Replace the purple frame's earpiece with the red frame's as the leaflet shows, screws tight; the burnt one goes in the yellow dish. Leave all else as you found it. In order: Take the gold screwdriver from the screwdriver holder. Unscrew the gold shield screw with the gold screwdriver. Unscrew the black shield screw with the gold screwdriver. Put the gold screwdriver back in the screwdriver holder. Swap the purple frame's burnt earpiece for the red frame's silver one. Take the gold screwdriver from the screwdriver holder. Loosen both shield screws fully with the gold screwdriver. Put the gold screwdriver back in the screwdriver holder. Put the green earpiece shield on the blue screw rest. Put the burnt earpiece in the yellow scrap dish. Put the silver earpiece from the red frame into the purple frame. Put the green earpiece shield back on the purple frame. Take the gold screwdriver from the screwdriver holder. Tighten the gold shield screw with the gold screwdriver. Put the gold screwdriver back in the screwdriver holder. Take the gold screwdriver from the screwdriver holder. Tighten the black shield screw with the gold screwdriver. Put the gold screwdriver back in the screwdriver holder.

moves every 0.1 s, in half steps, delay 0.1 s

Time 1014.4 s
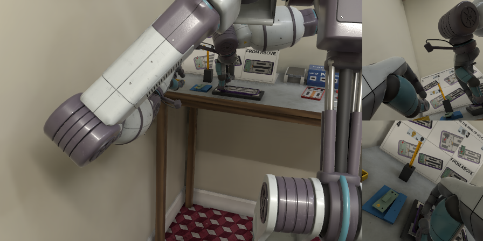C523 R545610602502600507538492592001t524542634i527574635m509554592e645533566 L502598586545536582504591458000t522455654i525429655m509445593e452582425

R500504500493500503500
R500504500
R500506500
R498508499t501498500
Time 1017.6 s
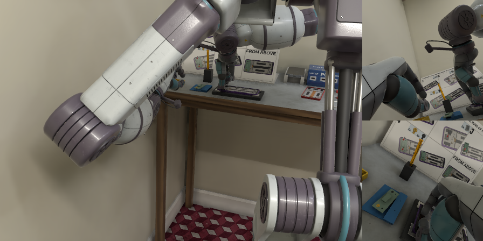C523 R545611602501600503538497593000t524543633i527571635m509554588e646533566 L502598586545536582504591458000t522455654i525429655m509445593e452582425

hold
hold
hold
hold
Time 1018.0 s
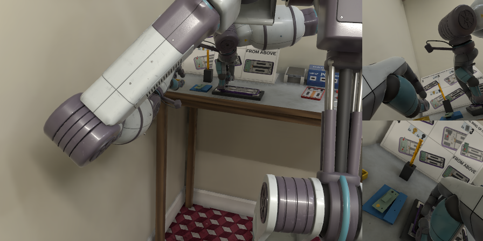C523 R545611602501600503538497593000t524543633i527571635m509554587e646533566 L502598586545536582504591458000t522455654i525429655m509445593e452582425

R500500500t500501500i500499500
hold
hold
Rt500501500i500499500
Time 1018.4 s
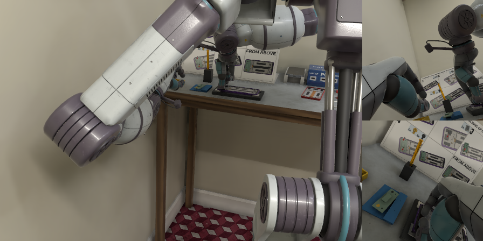C523 R545611602501600503538497593000t525544633i527570635m509554587e646533566 L502598586545536582504591458000t522455654i525429655m509445593e452582425

hold
hold
R500502500t500502500
hold
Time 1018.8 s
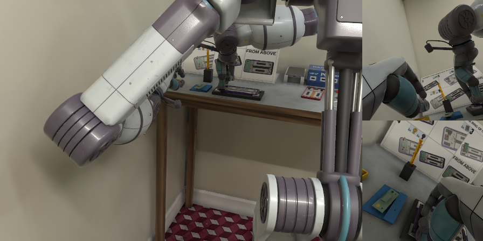C523 R545611602501600503538497593000t524544633i527569635m509554587e646533566 L502598586545536582504591458000t522455654i525429655m509445593e452582425

Rt500501500i500501500m500500501
Rt500499500i500504501m500500503
Rt500498500i499505501
Rt500497500i499505501m500500505
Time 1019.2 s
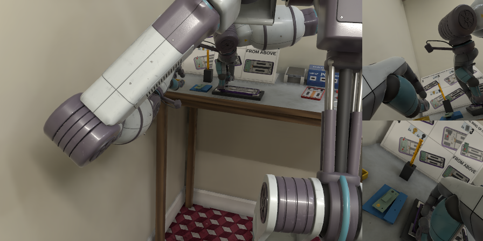C523 R545611602501600503538497593000t524544633i527570635m509554588e646533566 L502598586545536582504591458000t522455654i525429655m509445593e452582425

hold
hold
R500498500498500499500
R500496500496500495500
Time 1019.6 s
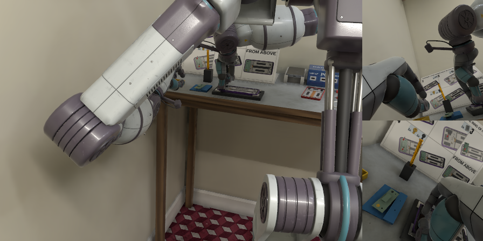C523 R545611602501600503538497593001t524543633i527574635m509554593e646533566 L502598586545536582504591458000t522455654i525429655m509445593e452582425

R499494502494500488500
R499494502491500484500e471506499
R499498502489502480500e467526494
R497502500490502479500e464534492
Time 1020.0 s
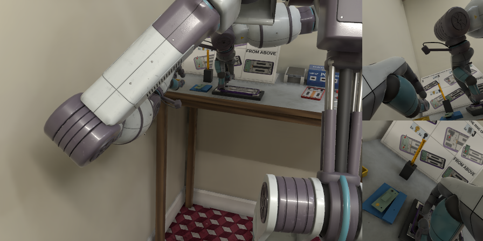C523 R545609602508600499537498593002t524542633i526575636m509554593e643533566 L502598586545536582504591458000t522455654i525429655m509445593e452582425

R497502500494500481500e466528493
R497498500495500487500e475518494
R498500499496500492500
hold
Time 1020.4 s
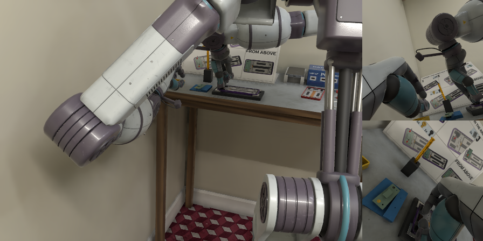C523 R545610602521598493538499592002t524542633i526575636m509554593e636539564 L502598586545536582504591458000t522455654i525429655m509445593e452582425

hold
R500500503
R499502504
R500504503
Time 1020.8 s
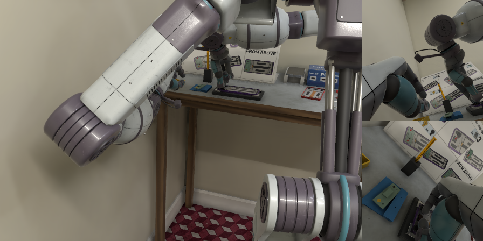C523 R545610602522597492538499593002t524542633i526575636m509554593e635539564 L502598586545536582504591458000t522455654i525429655m509445593e452582425

R500504500
R500506500
R499508502
hold
R499508502i500500501
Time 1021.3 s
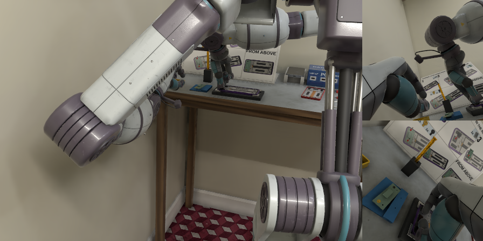C523 R545610603522597492538499592002t524542633i527574635m509554593e635539564 L503598586545536582504591458000t522455654i525429655m509445593e452582425

hold
R500508500
hold
Ri500501502
Ri500502502
R500506500
R498504499i499502502
R500502497
R500500497i499502502
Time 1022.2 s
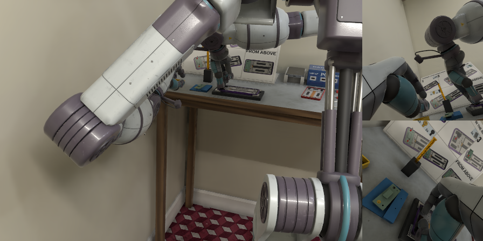C523 R545610603522597492538499592002t524541633i527574635m509554593e635539564 L502598586545536582504591458000t522455654i525429655m509445593e452582425

R500502500
R500506500
hold
R500508500
hold
Ri500501501
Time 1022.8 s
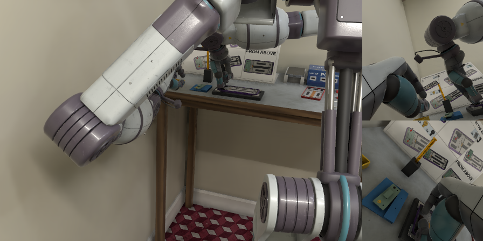C523 R545610603522597493538498592002t524541633i527574635m509554593e635539564 L502598586545536582504591458000t522455654i525429655m509445593e452582425

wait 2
R501504498
R500502497
hold
R500502497
Ri500501500
R501504498
hold
R501506498
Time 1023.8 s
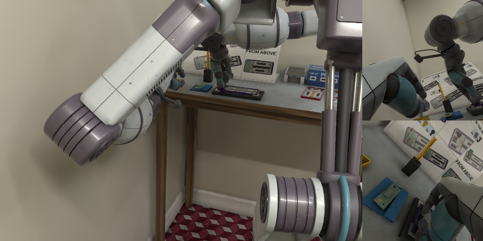C523 R545610602522597492538499593003t524541633i527576635m509554593e635539564 L502598586545536582504591458000t522455654i525429655m509445593e452582425

Ri499500500
hold
Ri500499500
hold
Rt500502500
Rt500505500i501496500
R498506499
Rt500504500i501496501
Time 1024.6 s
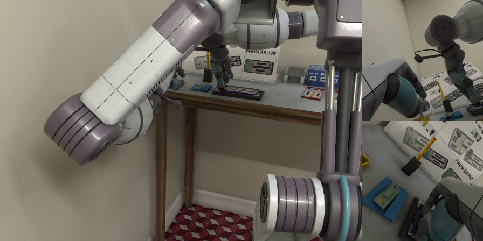C523 R545610602522597492538499592000t524544633i527573635m509554593e635539564 L502598586545536582504591458000t522455654i525429655m509445593e452582425

R500506500t500503500i499500500
hold
Rt500503500
hold
Rt500502501
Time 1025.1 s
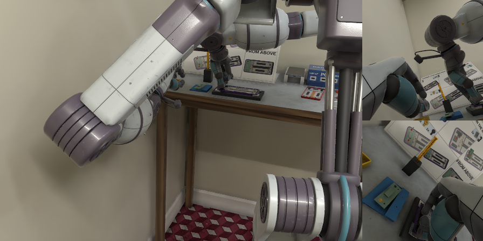C523 R545610602522597492538499593000t524550632i527573635m509554593e635539564 L502598586545536582504591458000t522455654i525429655m509445593e452582425

Rt500498500
Rt500498500i500499500m500500497
Rt500499500i500498500
Ri500499500m500500496
Rm500500497
R501506498
hold
